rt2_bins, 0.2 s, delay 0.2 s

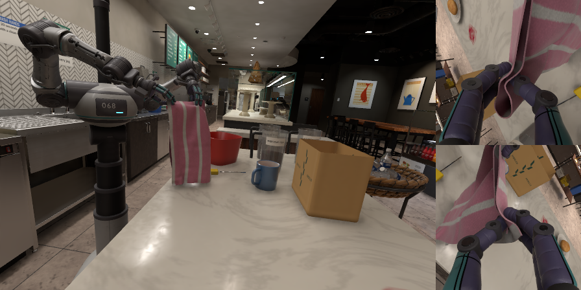R 420 109 1157, 47 76 -45, 70 -1 71, 0, tips 0 -5 97, 8 1 98, -8 3 98. L 421 204 1156, 71 -11 -70, -70 1 -71, 0, tips 0 4 98, 8 -3 98, -8 -3 98. Camera 1007 -164 1176, -76 61 -22, 61 79 8

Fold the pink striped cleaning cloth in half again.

0 114 132 131 129 122 114 255 128 128 128 128 128 128 128 128 128 118 130 131 130 121 118 255 128 128 128 128 128 128 128 128 128
